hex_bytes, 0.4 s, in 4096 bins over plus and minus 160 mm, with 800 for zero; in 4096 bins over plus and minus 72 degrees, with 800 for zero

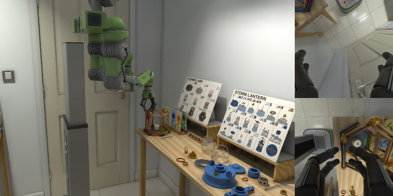R 14 449 1759, 2 100 3, 91 -3 40, 24, tips 18 -20 147, 18 20 147, -18 20 147, -18 -20 147. L -165 337 2099, 0 100 0, -99 0 15, 126, tips 18 96 131, 18 -96 133, -18 -97 133, -18 96 132. Base. Camera 1431, 0 20 98, 100 -2 0

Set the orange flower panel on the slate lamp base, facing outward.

75194A6707EF7F57FECFA800800800800800800800800800800800800800800800800800800007800800800800800800800800800800800800800800800
